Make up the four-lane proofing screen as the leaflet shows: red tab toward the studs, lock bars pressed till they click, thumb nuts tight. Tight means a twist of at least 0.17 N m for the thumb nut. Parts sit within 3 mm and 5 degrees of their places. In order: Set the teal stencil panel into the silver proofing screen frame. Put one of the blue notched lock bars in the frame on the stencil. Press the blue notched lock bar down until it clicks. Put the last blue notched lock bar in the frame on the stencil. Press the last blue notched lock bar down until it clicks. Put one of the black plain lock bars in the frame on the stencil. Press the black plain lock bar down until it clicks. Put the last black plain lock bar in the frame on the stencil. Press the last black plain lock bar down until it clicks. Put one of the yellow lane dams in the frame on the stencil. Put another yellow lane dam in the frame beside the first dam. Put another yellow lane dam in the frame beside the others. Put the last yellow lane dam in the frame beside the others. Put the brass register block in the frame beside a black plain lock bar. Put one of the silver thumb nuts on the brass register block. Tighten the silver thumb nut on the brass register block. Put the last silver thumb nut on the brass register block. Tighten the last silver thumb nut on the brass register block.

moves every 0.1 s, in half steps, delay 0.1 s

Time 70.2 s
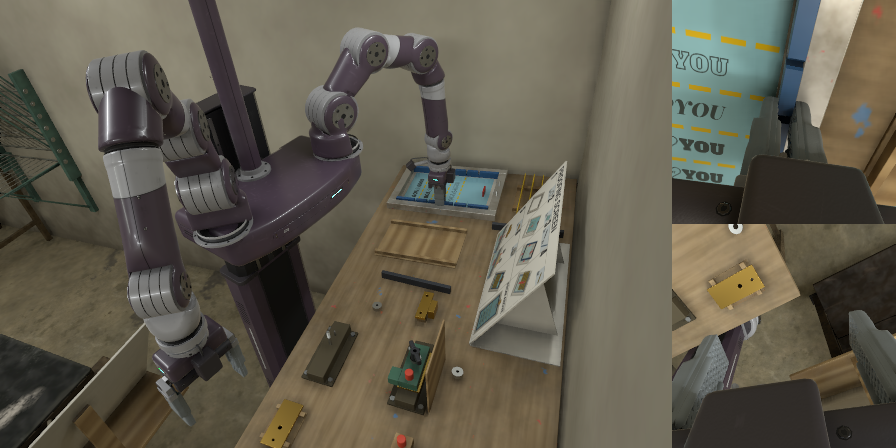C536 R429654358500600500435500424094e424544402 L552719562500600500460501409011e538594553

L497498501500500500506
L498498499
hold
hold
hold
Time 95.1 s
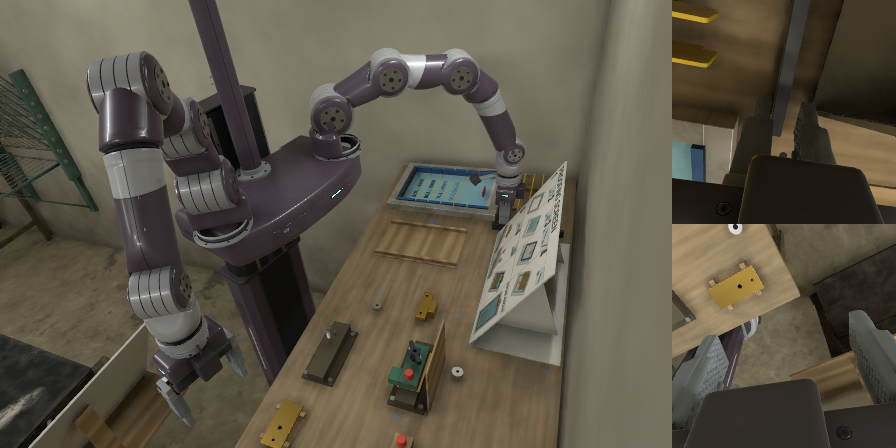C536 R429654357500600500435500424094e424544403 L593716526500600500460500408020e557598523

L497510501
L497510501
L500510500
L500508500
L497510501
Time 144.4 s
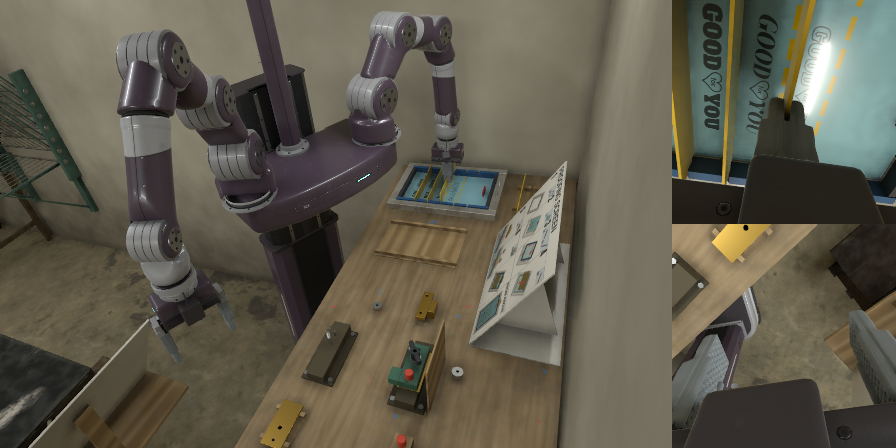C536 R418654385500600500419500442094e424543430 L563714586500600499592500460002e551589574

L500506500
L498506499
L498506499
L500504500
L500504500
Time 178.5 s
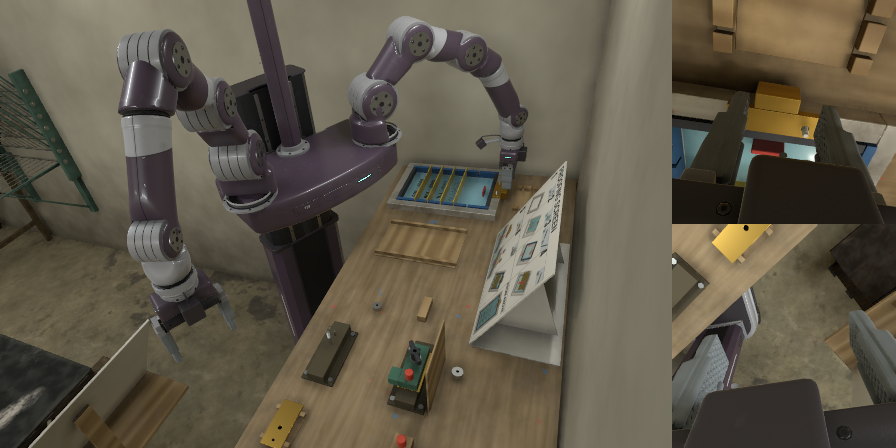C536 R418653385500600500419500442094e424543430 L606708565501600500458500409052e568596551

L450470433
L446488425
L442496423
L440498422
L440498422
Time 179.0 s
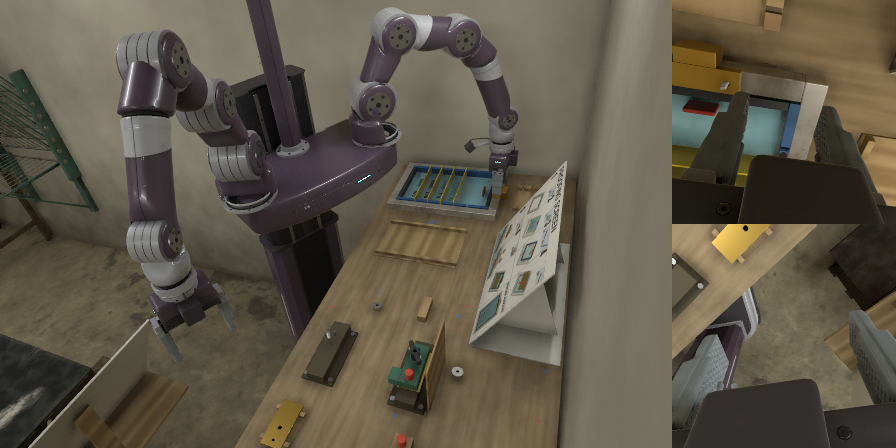C536 R418654385500600500419500442094e424543430 L592702546500600501458501409052e561583541

L441498425
L443498426
L444498424
L441498425
L440498426
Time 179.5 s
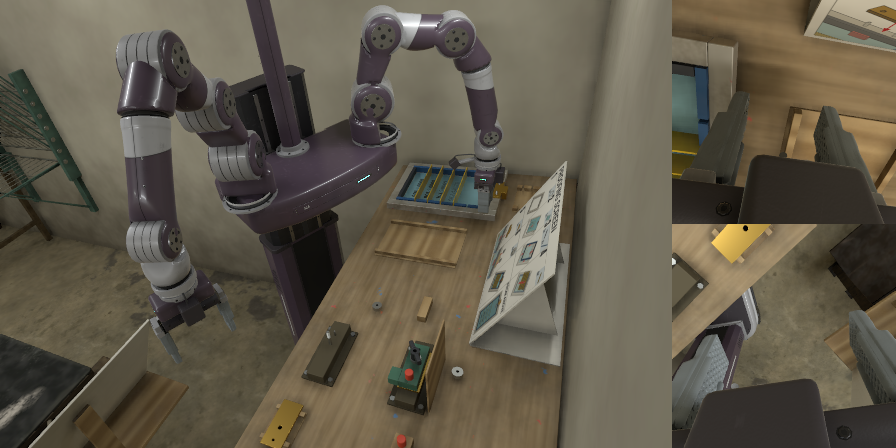C536 R418654385500600500419500442094e424543430 L577701525500600501458501409052e556578528

L439498428
L433500429
L431502433497500501497
L429500436
L424500440
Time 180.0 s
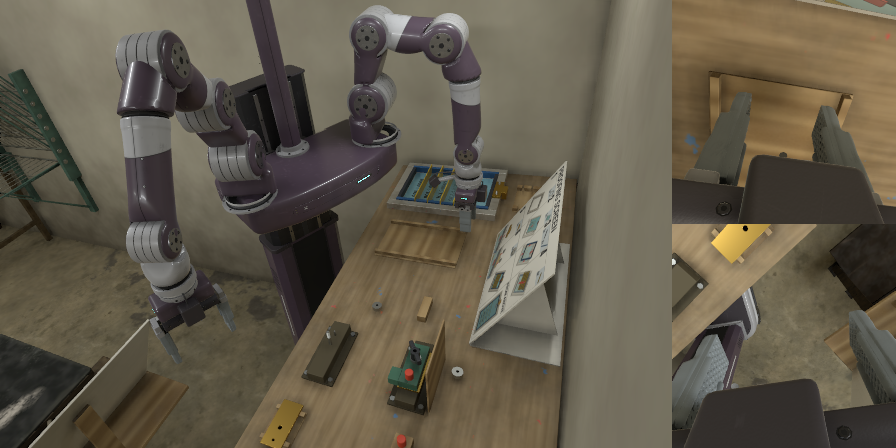C536 R418654385500600500419500442094e424543430 L560701506501600500458500409049e549576513

L422500444
L424500445
L422498444
L421498445
L423500446498502503500
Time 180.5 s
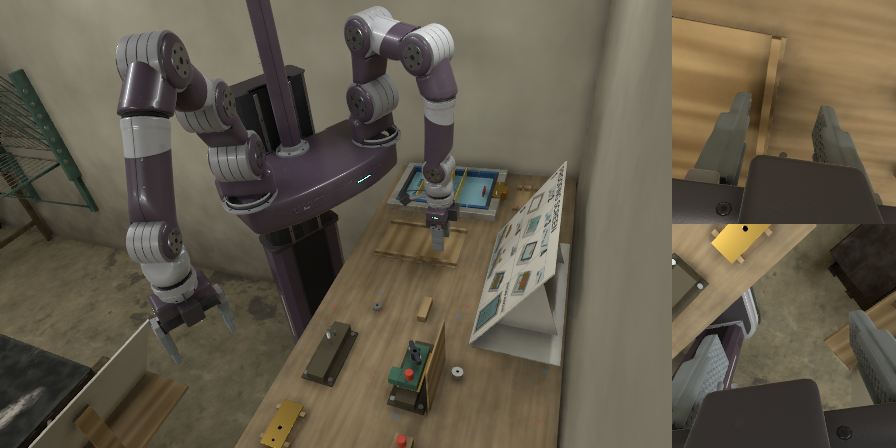C536 R418654385500600500419500442094e424543430 L539702491501600501458501409049e536575497

L423502446
L421500445
L419498444
L419498444
L420496442498500503497
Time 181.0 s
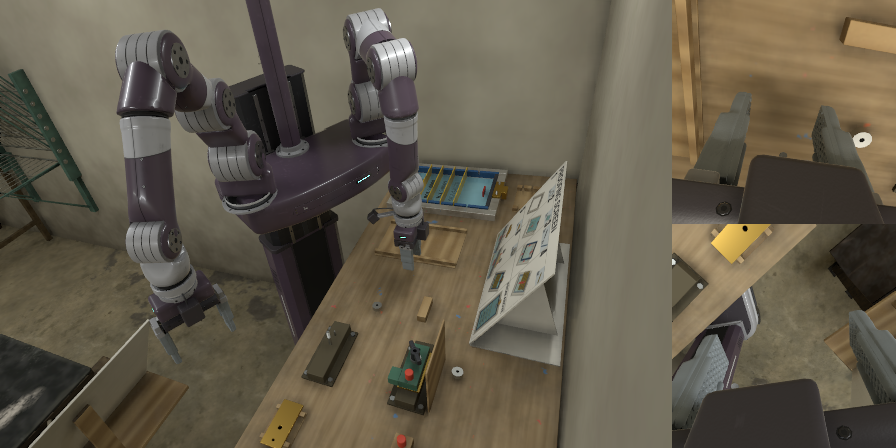C536 R418654385500600500419500442094e424543430 L517703477501600501458501409049e517576485

L420498442
L424502445
L429520451
L438538456
L461548473
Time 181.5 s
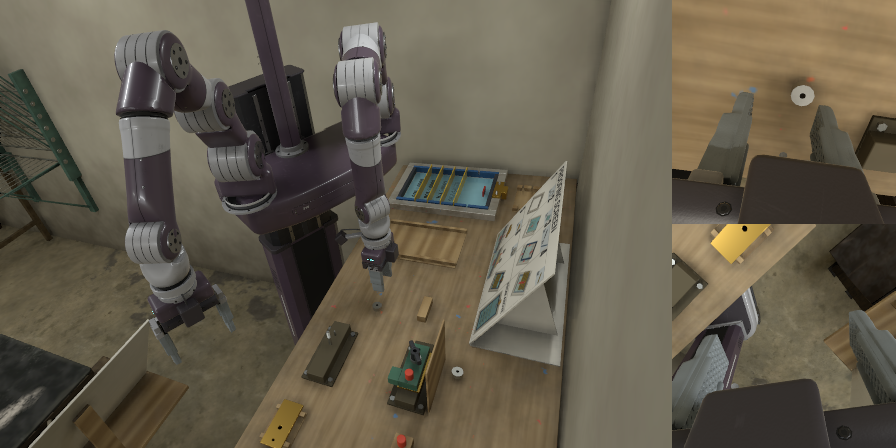C536 R418654385500600500419500442094e424543430 L496707461501600501458501409046e497581469

L485548490
L497538498
L500524500
L500510500
hold
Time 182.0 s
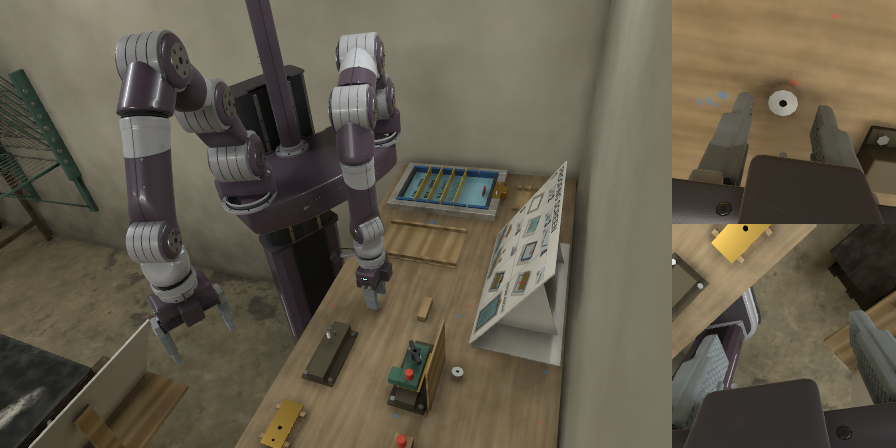C536 R418654385500600500419500442094e424543430 L494716460500600500458500409046e496590469

hold
hold
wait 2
L502500504
hold
L502498504
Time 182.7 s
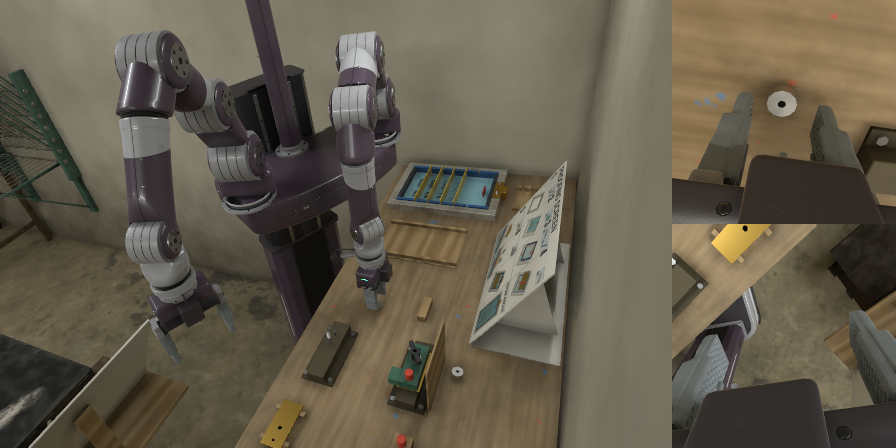C536 R418654385500600500419500442094e424543430 L494716460499600500458500409046e496590469

hold
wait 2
L501500503
L501502503
L499504502500502500500
L499508502500506500500
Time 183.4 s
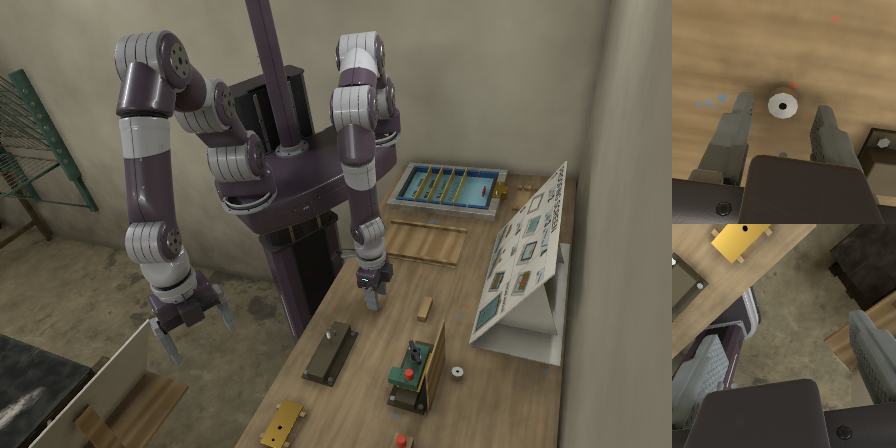C536 R418654385500600500419500442094e424543430 L494717460500600500458500409046e496590469

L499510502500506500497
L498510503500506500500
L499508502498506499500
L501510503498506499500
L500510504500506500497
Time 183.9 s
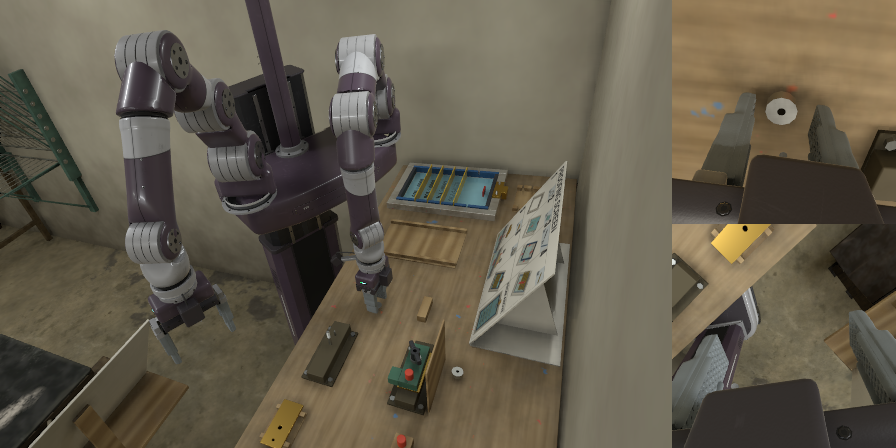C536 R418654385500600500419500442094e424543430 L494719459500600500453500412043e496593469

L500510504500506500500
L500510504500504500500
L499508502500504500500
L499506502500506500500
L500506504
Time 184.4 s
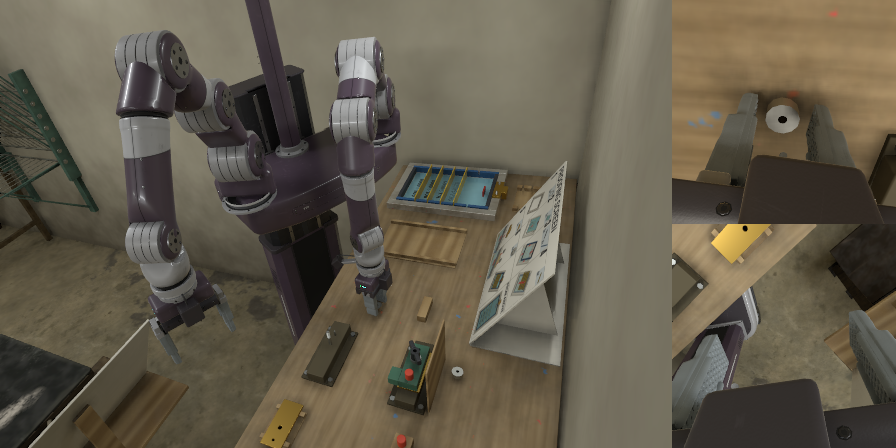C536 R418654385500600500419500442094e424543430 L494723460500600500448500414040e495596468

hold
hold
hold
L501500503500500500460
hold
hold
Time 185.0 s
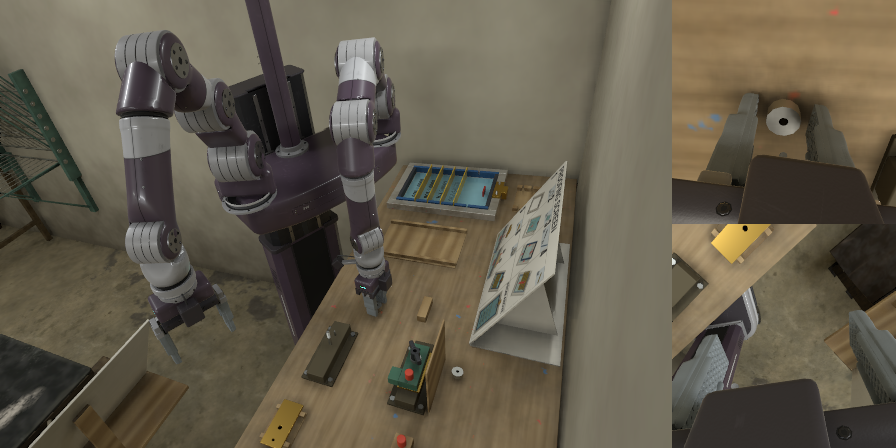C536 R418654385500600500419500442094e424543430 L494723460500600500447501415025e495597468

hold
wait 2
L501490503
L501480503
L501462503499498502500
L502446504499496502500
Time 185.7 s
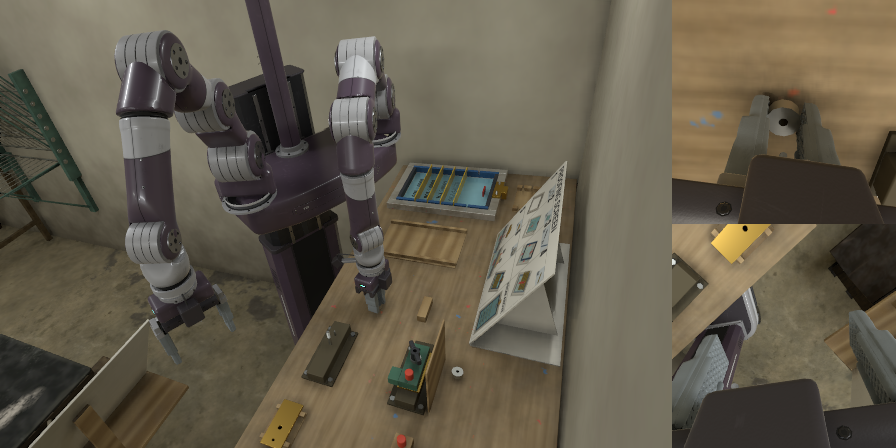C536 R418654385500600500419500442094e424543430 L494721460500600500447500415024e495595469

L510430511500494500500
L522422518501490498500
L545440533501488498500
L564466548500486500500
L575486557500486500500
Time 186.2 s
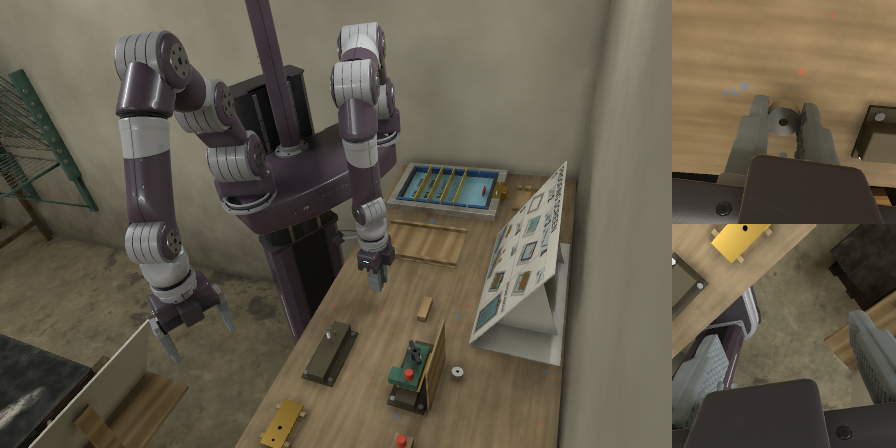C536 R418654385500600500419500442094e424543430 L498704463500600499453499411024e500578474

L579496562501486498500
L578498559501486498500
L577498558501486498500
L576500560502486497500
L576500560502486497500
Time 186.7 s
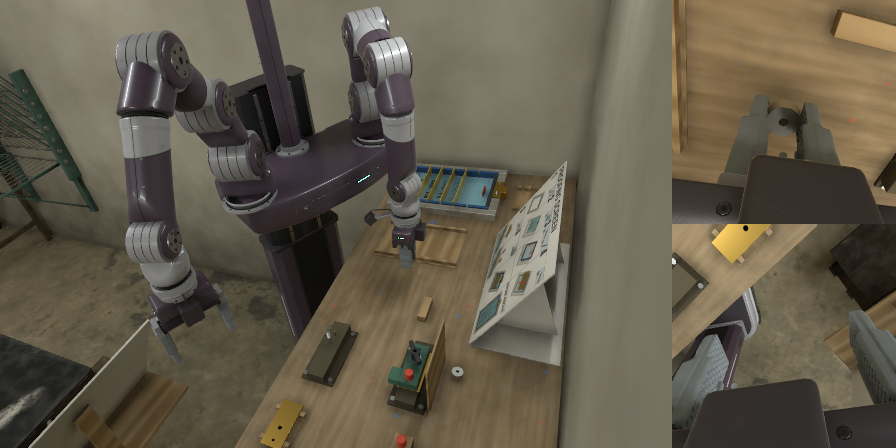C536 R418654385500600500419500442094e424543430 L519702478498600499465498406024e517576490

L577500558502486497500
L578498556501486498500
L578500556501486498500
L577500558502486497500
L576500560502486497500
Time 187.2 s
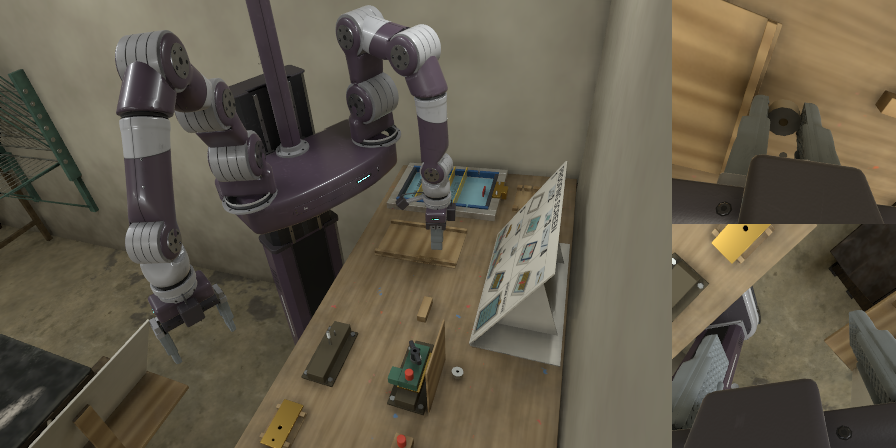C536 R418654385500600500419500442094e424543430 L540702492498600499478498403024e532576502

L575500562502486497500
L571500564501486498500
L563500568503486499500
L556500576503484499500
L554500579501482498500
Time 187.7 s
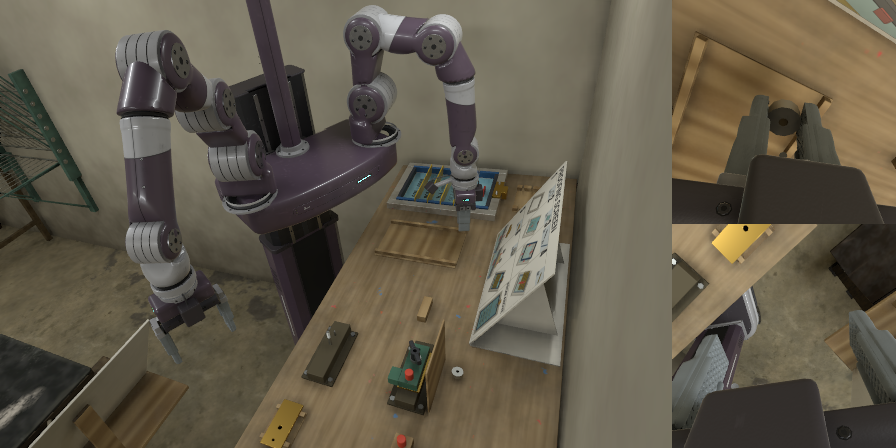C536 R418654385500600500419500442094e424543430 L560701508499600499490499400024e547575514

Re500500500 L552500583501482498500e547502556
L549502583503482499500e546504555
L552500583503482499500e536506556
Re498500499 L556498583503482499500e522508554
L555496582503484499500
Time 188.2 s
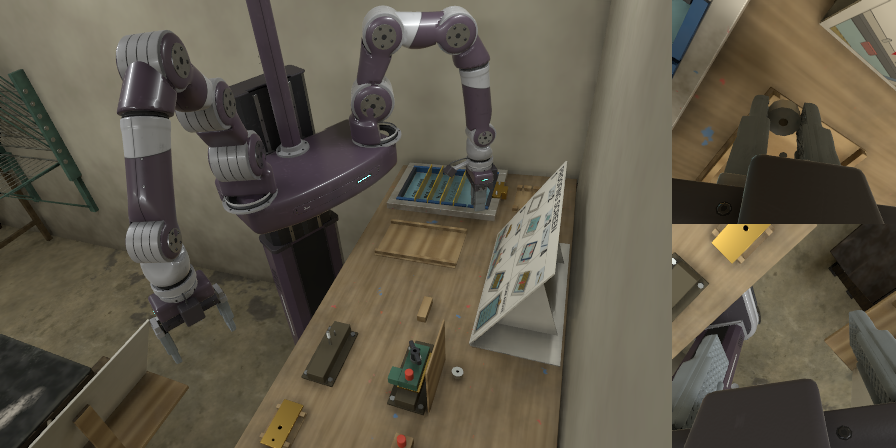C536 R418654385500600500419500442094e424543430 L575701529499600499507499400024e558576529

L553496581503484499500
L551498580503482499500
L552500578503482499500
L552502578501482498500
L547506575501482498500
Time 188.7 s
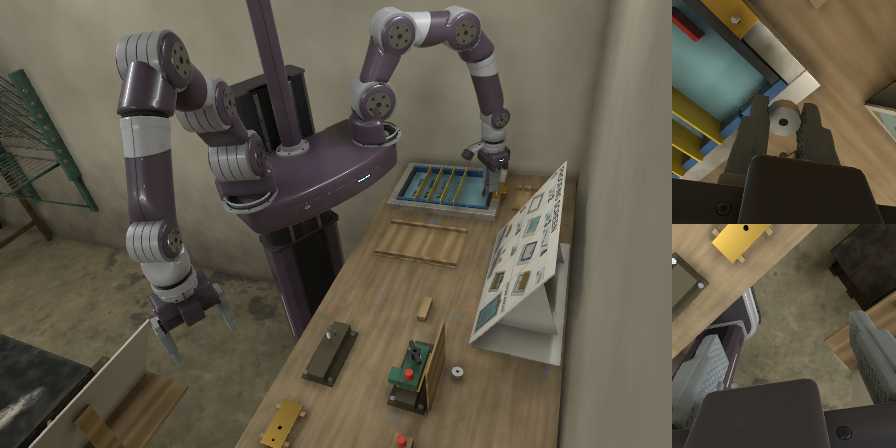C536 R418654385500600500419500442094e424543430 L589700550499600499523499403024e562580543

L533520556501488498500
L518532535502494501500
L508530517
L502522504501498498500
L500510500
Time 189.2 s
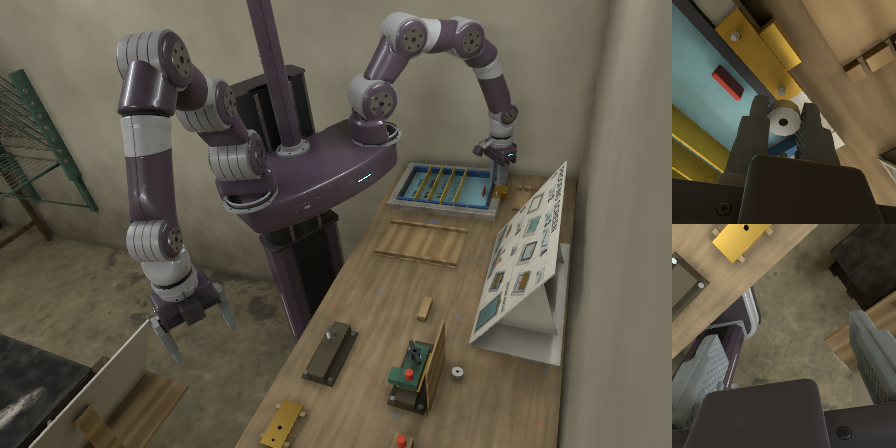C536 R418653386500600500419500442094e424543430 L597706562499600499532500405024e566588551

L497502501
hold
hold
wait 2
L498498499
L497498498
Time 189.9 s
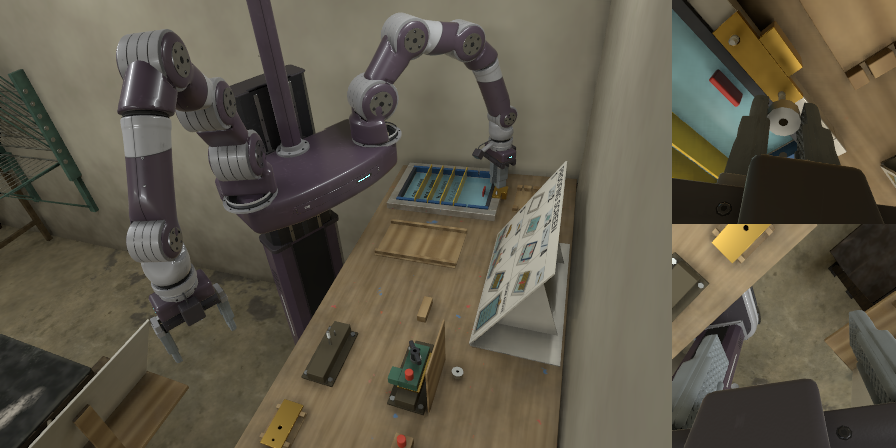C536 R418654385500600500419500442094e424543430 L597708563500600500532500405024e566589551

hold
hold
hold
L499504502
L498510503
L498512503
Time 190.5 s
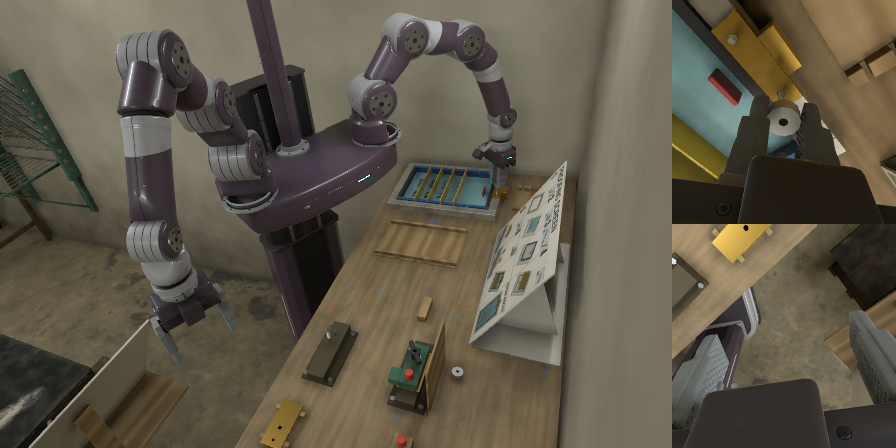C536 R418654385500600500419500442094e424543430 L597708562500600500532500405024e566590551

L499510502
L497506501
L497504501
L497502501
L499502502
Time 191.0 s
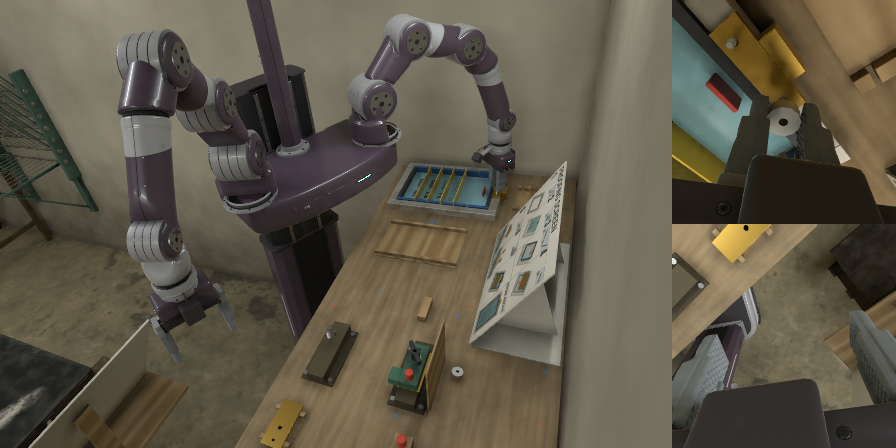C536 R418654385500600500419500442094e424543430 L597711563500600500532500405024e567592552

hold
hold
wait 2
L498500499
hold
hold
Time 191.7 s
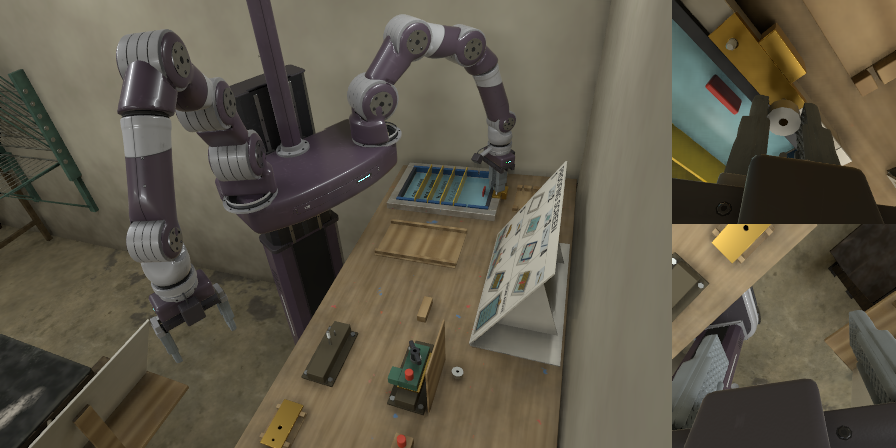C536 R418654385500600500419500442094e424543430 L597712563500600500532500405024e567593552

L499500502
L497502501
hold
hold
L500500500
hold
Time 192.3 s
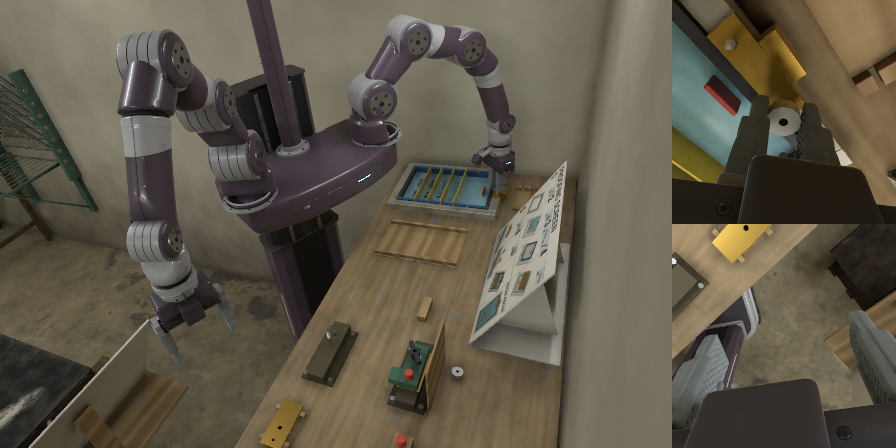C536 R418654385500600500419500442094e424543430 L597713563500600500532500405024e567593552

L499500502
L497500501
L497502501
L498502499
L500500500
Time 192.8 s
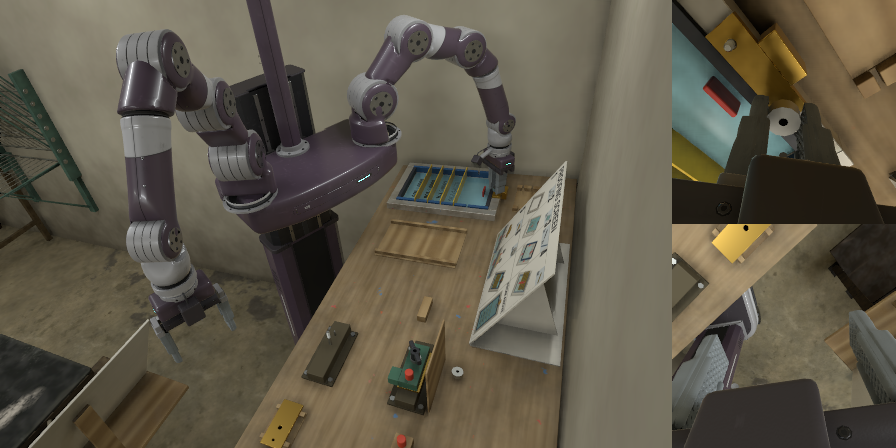C536 R418654385500600500419500442094e424543430 L597713563500600500532500405024e567594552

L499500502
L499500502
L500500500
L500500500
hold
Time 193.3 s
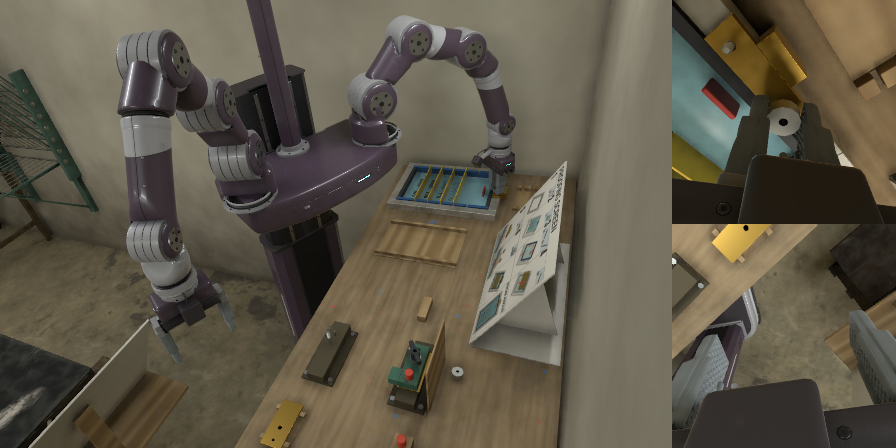C536 R418654385500600500419500442094e424543430 L597714563500600500532500405024e567594552

L499500502
L499502502
hold
L500500500
hold
hold
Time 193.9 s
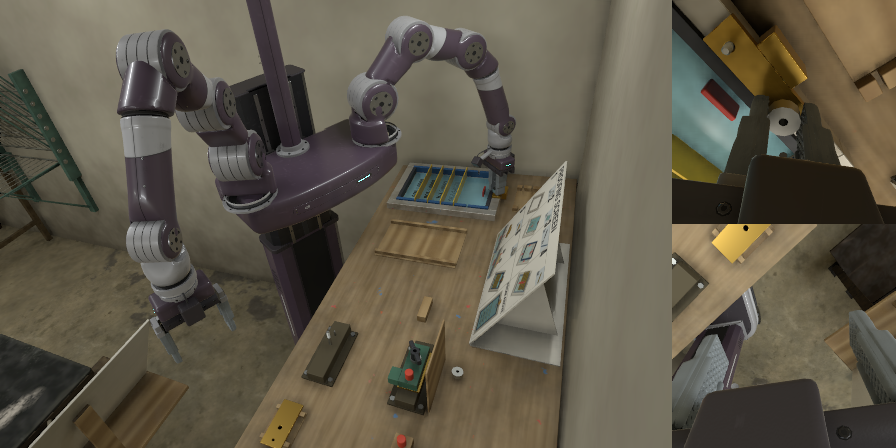C536 R418654385500600500419500442094e424543430 L597715563500600500532500405024e568595552

hold
hold
hold
hold
hold
L500498500500500500504
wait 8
L500498500500504500500
L500498500500516500500
L500498500500528500500
L500498500500532500500
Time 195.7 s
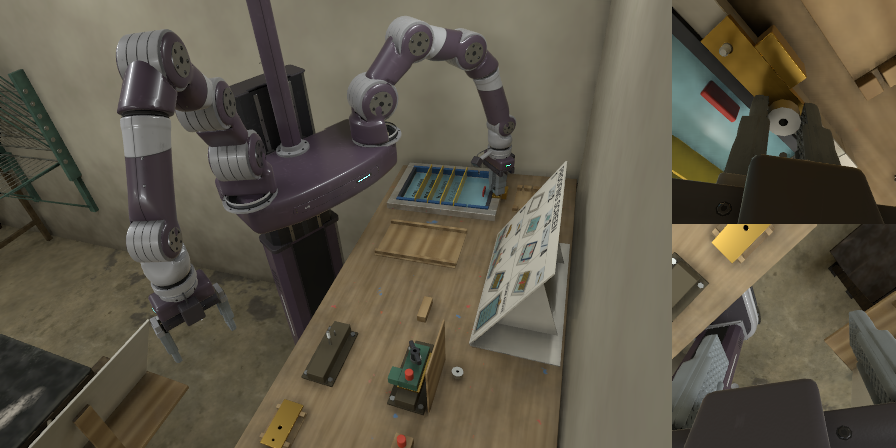C536 R418654385500600500419500442094e424543430 L597715563499600500528500404024e568595552

L500498500501532498500
L500498500499530497500
L500498500500530500500
L500498500500532500500
L500498500500532500500
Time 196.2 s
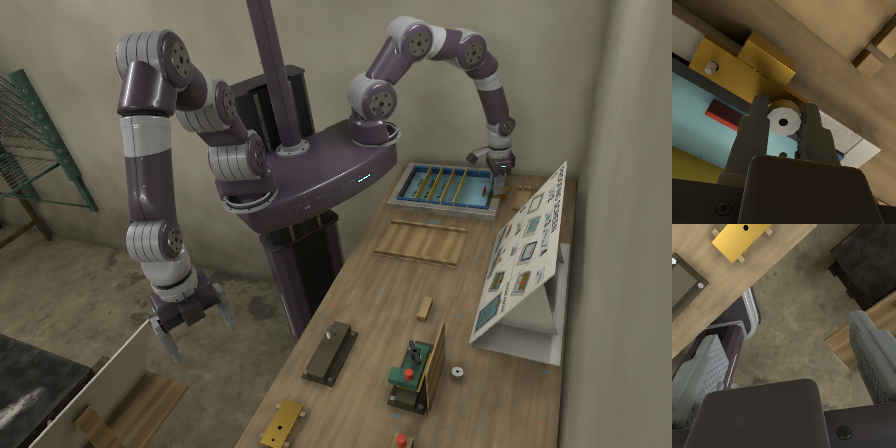C536 R418654385500600500419500442094e424543430 L597715563500600500499500400024e568595552

L500498500500530500500
L500498500498530499500
L500498500498532499500
L500498500500532500500
L500498500500530500500
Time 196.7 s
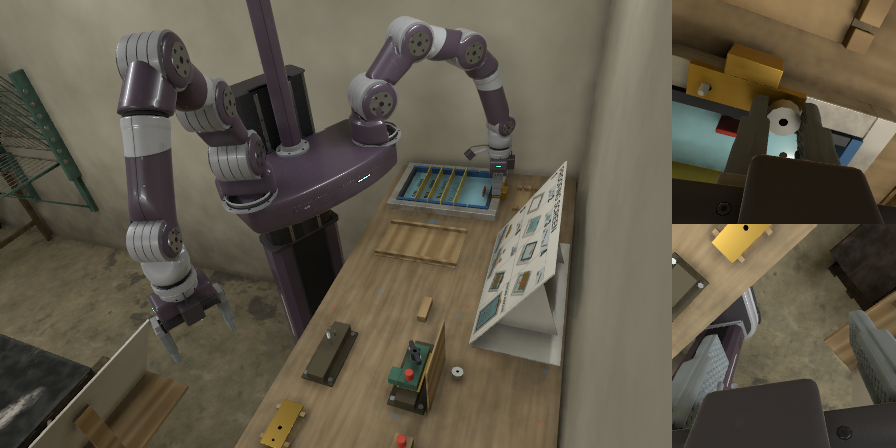C536 R418654385500600500419500442094e424543430 L597715563500600499470499405024e568595552

L500498500500530500500
L500498500500530500500
L500498500498530499500
L500498500498530499500
L500498500500526500500
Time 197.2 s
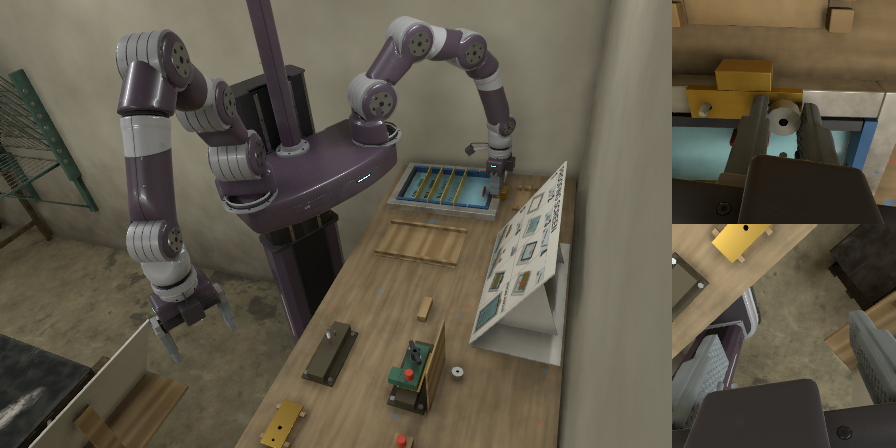C536 R418654385500600500419500442094e424543430 L597715563499600499444499417024e568595552

hold
hold
L500498500501502498500
L500498500501528498500
L500498500498558499500
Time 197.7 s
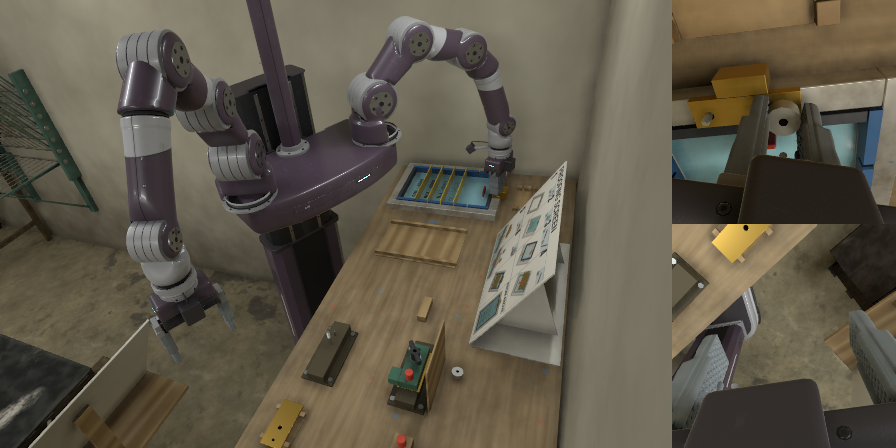C536 R418654385500600500419500442094e424543430 L597715563500600500434500425024e568595552

L500498500498574499500
L500498500500578500500
L500498500500580500500
L500498500500578500500
L500498500500578500500
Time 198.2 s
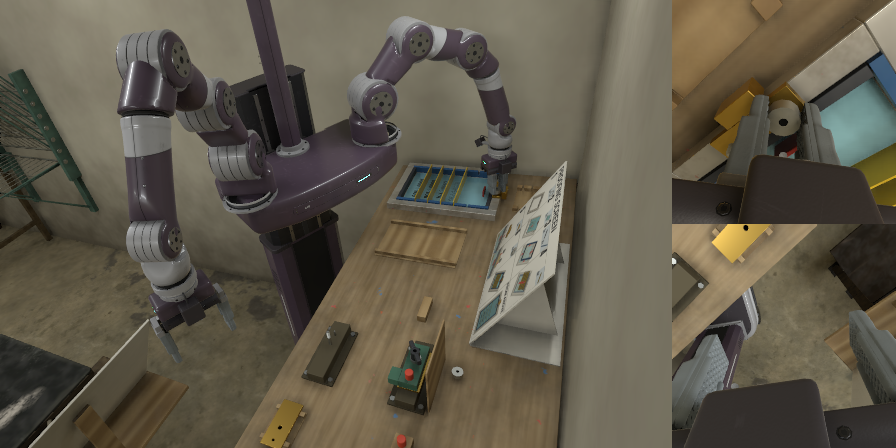C536 R418654385500600500419500442094e424543430 L597715563499600500402499481024e568595552

L500498500498578499500
L500498500498578499500
L500498500501580498500
L500498500501568498500
L500498500498536499500
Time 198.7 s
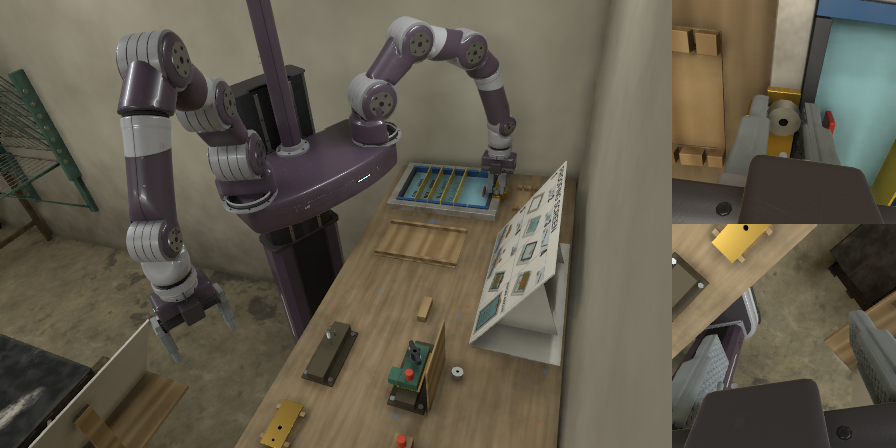C536 R418654385500600500419500442094e424543430 L597715563499600500415499553024e568595552

hold
hold
L500498500500500500515
L500498500500500500514
hold
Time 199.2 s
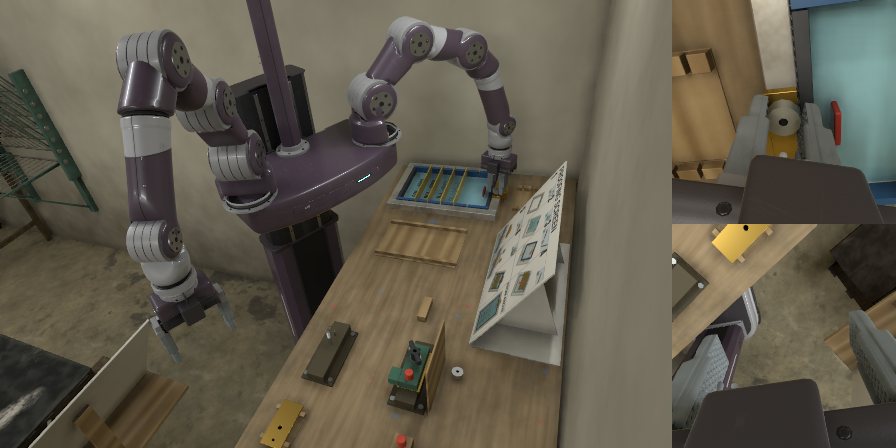C536 R418654385500600500419500442094e424543430 L597715563499600500425500566038e568595552

hold
hold
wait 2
L497500501500482500500
L497500501500436500500
L497498501500398500500
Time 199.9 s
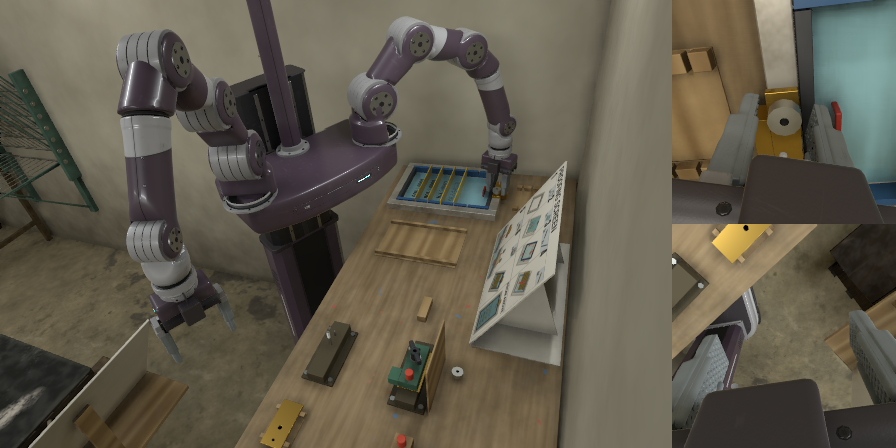C536 R418654385500600500419500442094e424543430 L597715563499600499421500562038e568595552

L498498499500382500500
L498498499500380500500
L497498501500382500500
L499498502502382501500
L500498500499382502500
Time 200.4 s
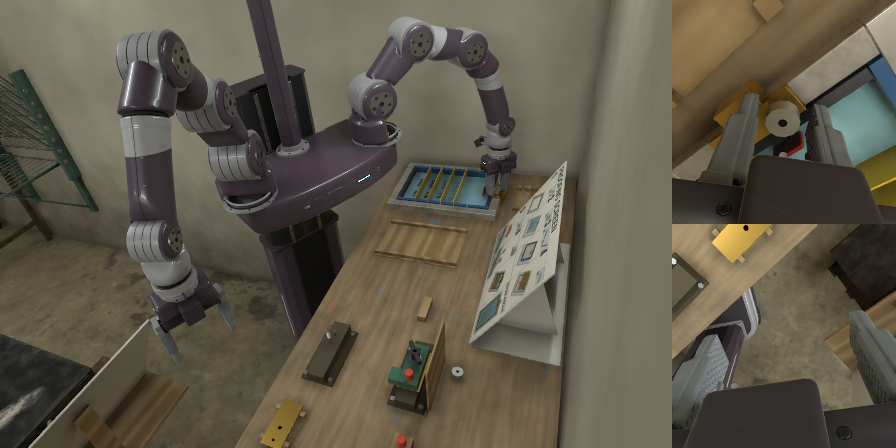C536 R418654385500600500419500442094e424543430 L597715563500600499407500462038e568595552

L498498499500382500500
L497498501500382500500
L499498502500382500500
L499500502500382500500
L500500500500382500500
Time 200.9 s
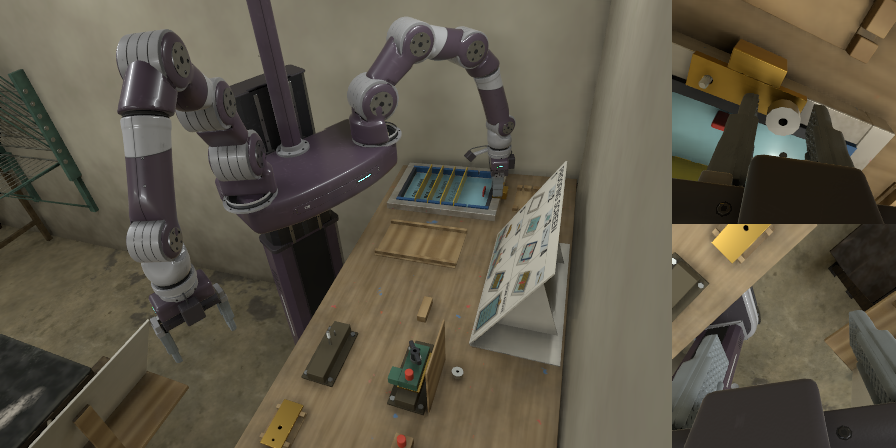C536 R418654385500600500419500442094e424543430 L597715563500600500494500400038e569594552

L498498499499382502500
L497498501499400502500
L497498501500446500500
hold
hold
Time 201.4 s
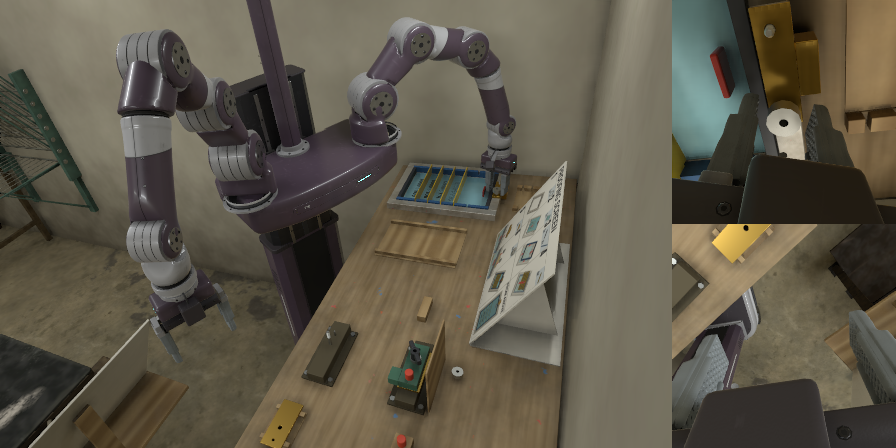C536 R418654385500600500419500442094e424543430 L597715563500600500575500434038e569594552

L500500500500500500500
hold
hold
hold
L497498501500500500493
hold
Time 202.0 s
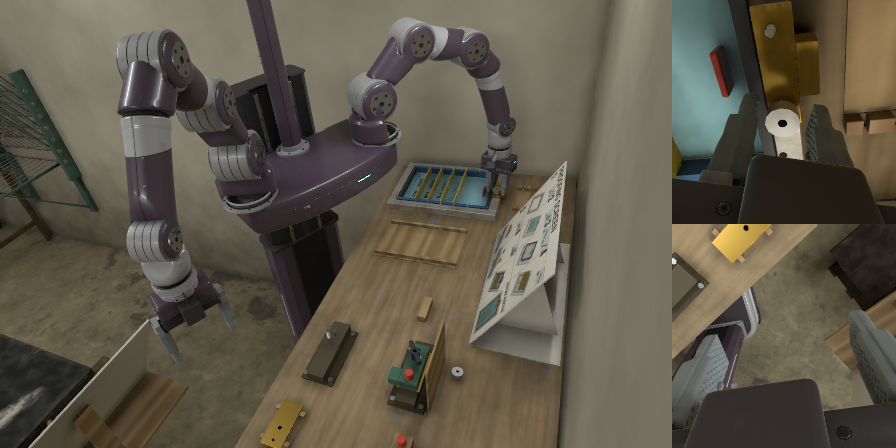C536 R418654385500600500419500442094e424543430 L597715563500600500575500434038e569595552

hold
L500498500500500500493
hold
L500498500501500498493
hold
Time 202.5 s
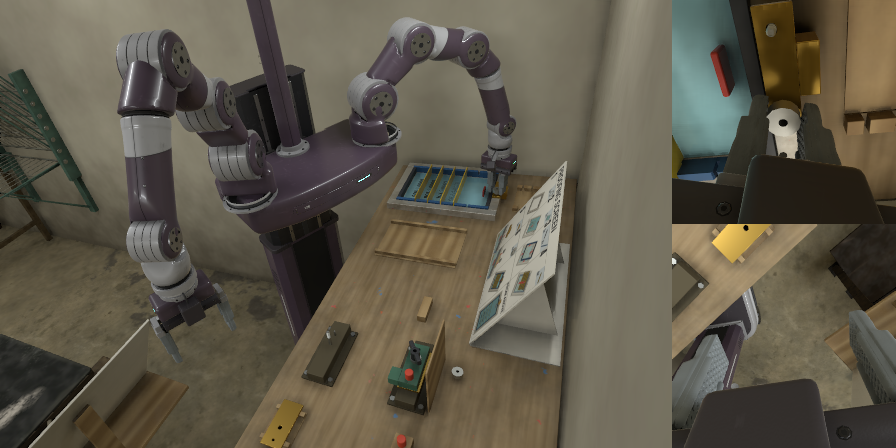C536 R418654385500600500419500442094e424543430 L597715563499600500575500434025e569595552

hold
hold
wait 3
L499498502500512500500
L499498502498544499500
L499498502498568499500
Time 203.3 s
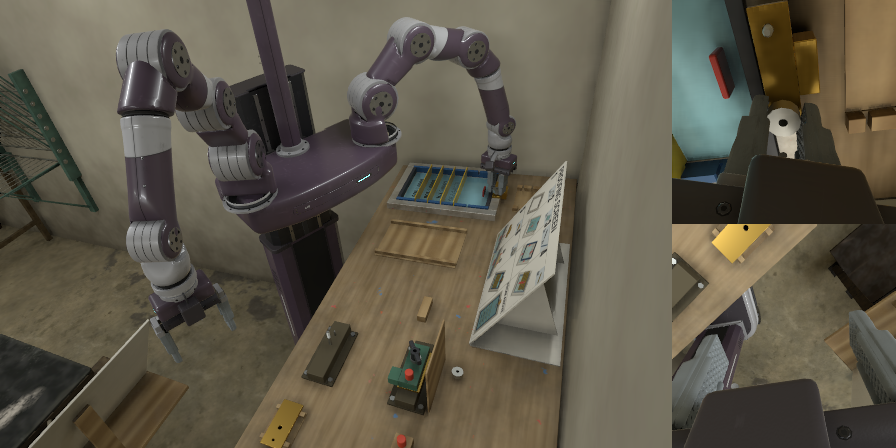C536 R418654385500600500419500442094e424543430 L597715563500600500570500428024e569594552

L498498499500578500500
L498498499500580500500
L498498499500578500500
L497498501500578500500
L497498501500578500500
